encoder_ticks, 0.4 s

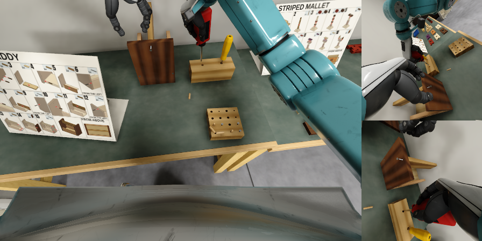R joints 72 4 -44 74 30 -92 3, 614 -52 1039, 6 -28 -96, 82 56 -11, 24, tips 12 23 124, 21 51 119, 4 74 125. L joints 110 40 -98 88 112 -56 -27, 552 132 1099, 8 3 -100, -36 93 0, 47, tips 15 -15 124, 21 -77 125, 4 -78 125. Torso joints 327. Base. Head 0 62. Camera 125 0 1364, 47 0 -88, 0 -100 0
2865,2094,1547,2892,2387,1005,2082,24,12,23,124,21,51,119,4,74,125,3302,2503,933,3044,3319,1414,1742,47,15,-15,124,21,-77,125,4,-78,125,327,0,0,2048,2048,2755

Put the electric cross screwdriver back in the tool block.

2912,2069,1590,2730,2413,1035,2073,9,16,57,112,20,46,116,5,57,120,3302,2504,933,3045,3319,1414,1742,47,15,-15,124,22,-77,126,4,-78,125,327,0,0,2048,2049,2754
